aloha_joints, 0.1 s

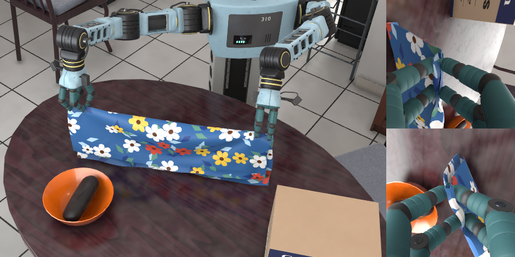R joints 121 61 -96 38 -97 102 15, 490 -629 956, 19 -8 -98, -73 65 -19, 0, tips 18 -9 130, 19 7 131, -19 22 129, -19 7 127. L joints 117 -11 -111 40 -75 59 38, 666 -101 953, 61 -21 -77, 74 -19 64, 0, tips 18 -4 128, 19 -20 129, -19 -22 129, -19 -7 126. Torso joints 488. Camera 1665 -465 1981, -71 11 -69, 14 99 2
[2.034, -0.197, -1.940, 0.704, -1.306, 1.036, 0.655, 0.00, 0.018, -0.004, 0.128, 0.019, -0.020, 0.129, -0.019, -0.022, 0.129, -0.019, -0.007, 0.126, 2.105, 1.068, -1.674, 0.658, -1.699, 1.785, 0.269, 0.00, 0.018, -0.009, 0.130, 0.019, 0.007, 0.131, -0.019, 0.022, 0.129, -0.019, 0.007, 0.127, 0.488]

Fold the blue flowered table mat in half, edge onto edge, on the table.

[2.027, -0.186, -1.951, 0.717, -1.323, 1.003, 0.664, 0.00, 0.018, -0.029, 0.108, 0.019, 0.020, 0.104, -0.019, 0.019, 0.105, -0.019, -0.038, 0.096, 2.093, 1.074, -1.670, 0.685, -1.696, 1.761, 0.291, 0.00, 0.019, 0.022, 0.109, 0.019, -0.036, 0.093, -0.019, -0.018, 0.106, -0.019, 0.039, 0.094, 0.488]
